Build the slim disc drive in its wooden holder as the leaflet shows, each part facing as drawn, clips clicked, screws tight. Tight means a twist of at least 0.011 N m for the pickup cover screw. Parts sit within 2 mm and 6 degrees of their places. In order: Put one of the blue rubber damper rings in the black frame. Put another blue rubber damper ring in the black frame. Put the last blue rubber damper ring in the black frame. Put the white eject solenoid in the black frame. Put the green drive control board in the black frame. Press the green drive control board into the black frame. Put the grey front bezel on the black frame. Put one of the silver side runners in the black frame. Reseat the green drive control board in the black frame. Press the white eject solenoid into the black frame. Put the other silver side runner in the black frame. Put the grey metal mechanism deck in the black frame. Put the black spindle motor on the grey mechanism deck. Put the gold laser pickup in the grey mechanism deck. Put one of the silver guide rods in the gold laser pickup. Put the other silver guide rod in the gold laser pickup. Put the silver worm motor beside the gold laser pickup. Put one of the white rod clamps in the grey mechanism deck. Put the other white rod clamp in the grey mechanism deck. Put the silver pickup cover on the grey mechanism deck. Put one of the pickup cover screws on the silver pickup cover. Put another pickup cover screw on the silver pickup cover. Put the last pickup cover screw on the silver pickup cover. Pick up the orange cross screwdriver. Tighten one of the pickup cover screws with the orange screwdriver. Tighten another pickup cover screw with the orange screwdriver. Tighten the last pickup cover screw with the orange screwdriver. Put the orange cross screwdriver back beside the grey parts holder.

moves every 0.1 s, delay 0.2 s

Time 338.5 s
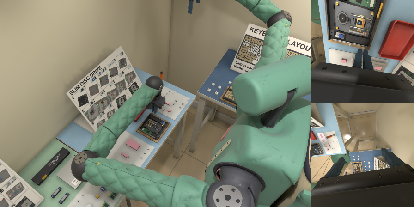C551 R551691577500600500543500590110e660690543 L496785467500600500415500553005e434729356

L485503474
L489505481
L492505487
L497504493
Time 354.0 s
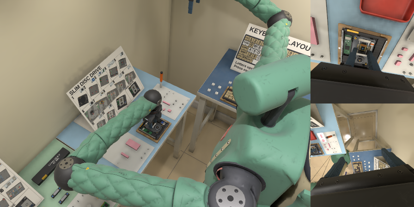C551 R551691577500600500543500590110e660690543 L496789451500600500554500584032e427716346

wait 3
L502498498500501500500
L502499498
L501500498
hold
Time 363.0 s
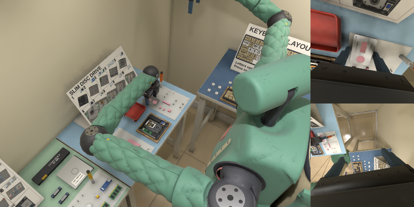C551 R551691577500600500543500590110e660690543 L493792495500600500553500585068e443717380

L500498499500500500496
L500498499
L500498499500500500496
hold
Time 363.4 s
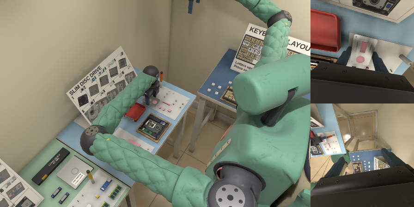C551 R551691577500600500543500590110e660690543 L493792496500600500553500585061e443717381

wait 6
L501497498
L502495497
L504491493
L508487489
L512485482
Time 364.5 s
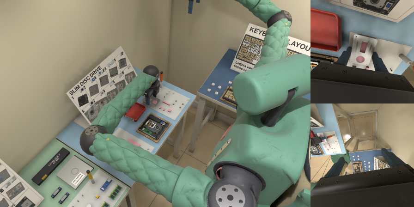C551 R551691577500600500543500590110e660690543 L494790495500600500553500585061e442716380

L515486475
L515489469
L515493465499500500500
L511497464
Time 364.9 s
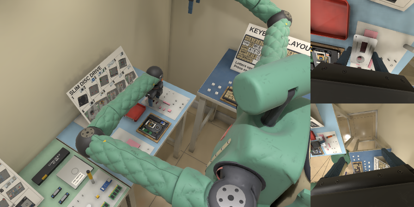C551 R551691577500600500543500590110e660690543 L499785485499600500553500585061e439713375

L509499463
L503499462
L498500461e489506474
L492500462
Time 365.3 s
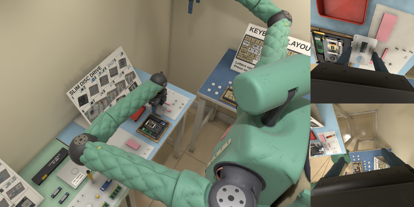C551 R551691577500600500543500590110e660690543 L503785470499600500553501585061e434713366

L488501462
L489502467
L491505472
L494506480
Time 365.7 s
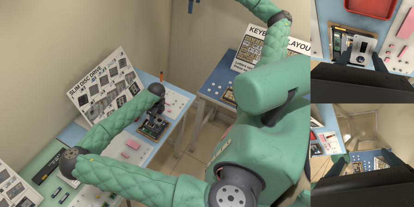C551 R551691577500600500543500590110e660690543 L499786455499600500553500585061e428714352

L496506488
L498505494
L499503497
hold
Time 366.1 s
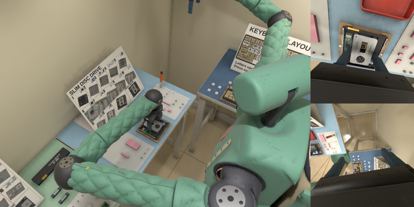C551 R551691577500600500543500590110e660690543 L497789450499600499553501585061e427715347

hold
hold
L501498499
L502499500
hold
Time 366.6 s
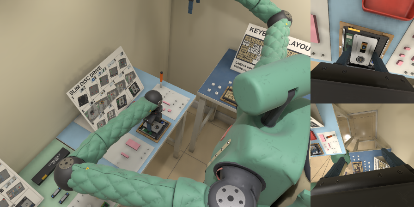C551 R551691577500600500543500590110e660690543 L497789450499600499553501585061e427715346

L501500499
hold
hold
L501499499
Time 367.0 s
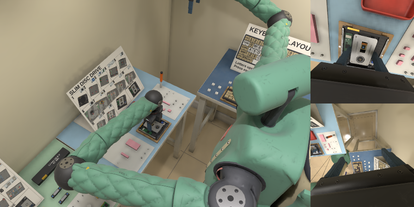C551 R551691577500600500543500590110e660690543 L497789450499600499553501585061e427716347

L501500499
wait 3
L500499499
L499499499
L500500499
hold
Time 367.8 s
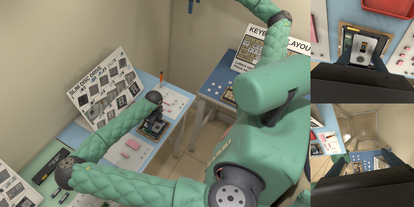C551 R551691577500600500543500590110e660690543 L497790450499600499553501585061e427716347

L501500499
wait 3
L500499498
hold
hold
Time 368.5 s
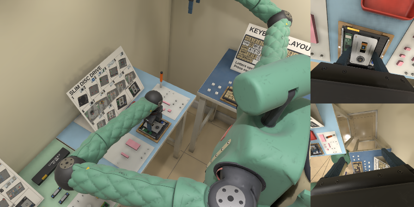C551 R551691577500600500543500590110e660690543 L497790450499600499553501585061e427716347

L501499499
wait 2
L500499499501500500515
L500499499501500500505
hold
L501499499500500500497
